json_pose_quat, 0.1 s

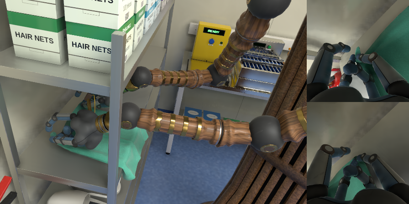R 536 -633 980, 59 -56 -59, -43 40 -81, 0, tips 0 -45 179, 9 0 177, 0 -26 113, -10 0 179. L 701 -462 981, 59 -59 -55, -71 -70 -1, 0, tips 0 5 176, 44 0 179, 9 -10 183, 26 0 114. Camera 857 203 1571, -54 -65 -54, -81 57 12
{"right": {"position": [0.536, -0.633, 0.980], "rotation": [0.178, -0.352, 0.818, -0.418], "gripper": 0.000, "thumb": [0.000, -0.045, 0.179], "index": [0.009, 0.000, 0.177], "middle": [0.000, -0.026, 0.113], "ring": [-0.010, 0.000, 0.179]}, "left": {"position": [0.701, -0.462, 0.981], "rotation": [0.180, 0.811, -0.340, 0.441], "gripper": 0.000, "thumb": [0.000, 0.005, 0.176], "index": [0.044, 0.000, 0.179], "middle": [0.009, -0.010, 0.183], "ring": [0.026, 0.000, 0.114]}}

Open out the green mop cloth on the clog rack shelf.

{"right": {"position": [0.556, -0.654, 0.978], "rotation": [0.179, -0.355, 0.817, -0.418], "index": [0.004, 0.000, 0.174], "middle": [0.000, -0.026, 0.114], "ring": [-0.005, 0.000, 0.176]}, "left": {"position": [0.721, -0.482, 0.980], "rotation": [0.182, 0.812, -0.335, 0.441], "thumb": [0.000, 0.002, 0.175], "middle": [0.007, -0.004, 0.180], "ring": [0.025, 0.000, 0.114]}}
